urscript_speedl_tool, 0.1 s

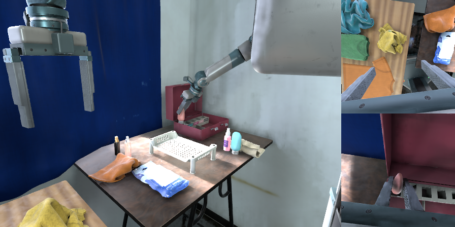R 65 330 1220, -41 82 41, 70 0 71, 27. L -233 118 426, 0 100 0, 49 0 87, 128. Base. Camera 461, 0 27 96, 100 -1 0

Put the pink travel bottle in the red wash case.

speedl(in_tool([-0.011, 0.002, 0.009, 0.00, 0.00, 0.00]), a=5) # right
rq_move(210) # right
speedl(in_tool([0.000, 0.000, 0.000, 0.00, 0.00, 0.00]), a=5) # left
rq_move(0) # left
set_base([0.000, 0.000, 0.00])
